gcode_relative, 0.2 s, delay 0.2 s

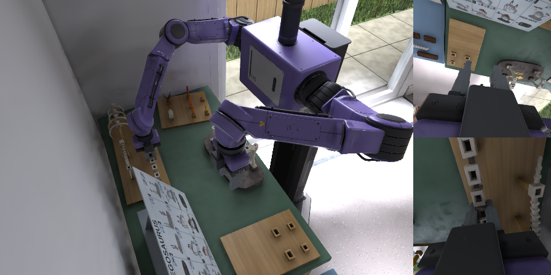R 580 -88 869, 0 0 -100, 99 -12 0, 18. L 460 320 1151, 0 0 -100, 0 -100 0, 40. Base. Camera 707 721 1822, -29 -61 -74, -89 46 -4

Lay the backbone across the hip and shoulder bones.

T1 G91 G1 X-0.4 Y-0.6 Z17.2 A0.0 B0.0 C0.0 S0.1
